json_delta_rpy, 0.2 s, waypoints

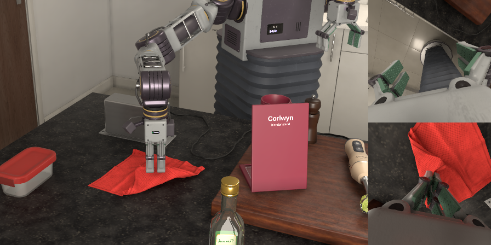R 594 -691 55, 0 0 -100, -95 32 0, 2. L 430 -6 270, 0 0 -100, 0 -100 0, 112. Camera 1790 -1124 761, -84 36 -41, 39 92 2

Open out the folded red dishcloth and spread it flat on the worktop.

{"right": {"position": {"x": 12.8, "y": 0.7, "z": 8.8}, "rotation": {"roll": 0.1, "pitch": 0.1, "yaw": 8.0}, "grip": 0.00}, "left": {"position": {"x": 0.0, "y": -0.1, "z": 0.0}, "rotation": {"roll": -0.1, "pitch": 0.0, "yaw": 0.0}}}
